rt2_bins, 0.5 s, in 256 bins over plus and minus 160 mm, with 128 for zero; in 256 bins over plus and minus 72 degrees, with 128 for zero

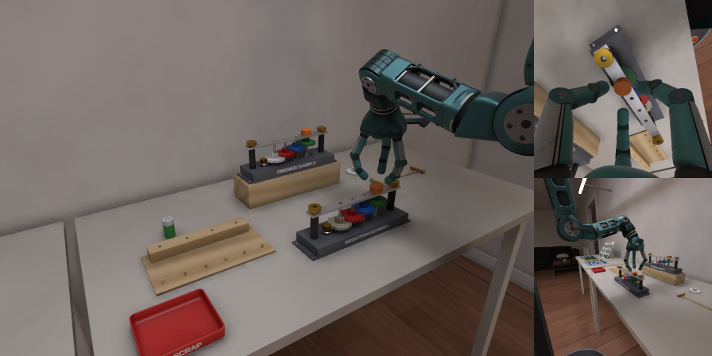R 407 -3 937, 0 0 -100, -56 83 0, 44, tips 0 -31 152, 26 15 153, -26 15 152. Base. Camera -151 546 1257, 83 -39 -40, -44 -90 -3

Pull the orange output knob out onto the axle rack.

0 127 127 110 127 129 128 178 128 128 128 128 128 128 128 128 128 128 128 128
